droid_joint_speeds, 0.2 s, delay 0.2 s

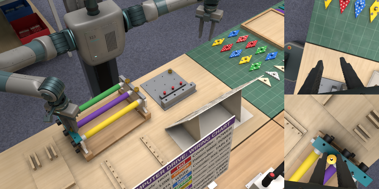R joints 126 54 -114 104 -68 91 96, 558 -343 1026, 0 1 -100, -76 -65 0, 23. L joints 121 83 -89 117 109 -116 -21, 397 498 1060, 0 0 -100, 87 50 0, 45. Torso joints 601. Base. Camera 1224 -318 1902, -58 28 -76, 49 87 -6

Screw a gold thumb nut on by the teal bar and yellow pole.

[0.11, -0.03, -0.16, 0.01, 0.05, -0.09, 1.49, 1.00, 0.00, 0.00, 0.00, 0.00, 0.00, 0.00, 0.00, 0.65, 0.002, 0.000, 0.000, 0.00]
